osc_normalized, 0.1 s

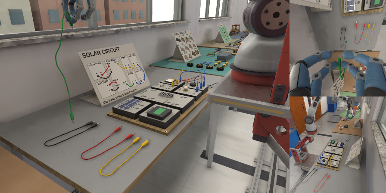R 757 249 430, 15 17 -97, -99 9 -13, 22, tips 18 -20 130, 18 18 128, -18 15 146, -18 -7 144. Base. Camera 128 772 451, 51 -78 -37, -84 -54 -1

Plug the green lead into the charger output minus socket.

[0.000, 0.000, 0.000, 0.000, 0.000, 0.000, 0.65, 0.000, 0.000, 0.000, 0.000, 0.000, 0.000, 0.000, 0.000, 0.000, 0.000, 0.000, 0.000, 0.000, 0.000, 0.000]
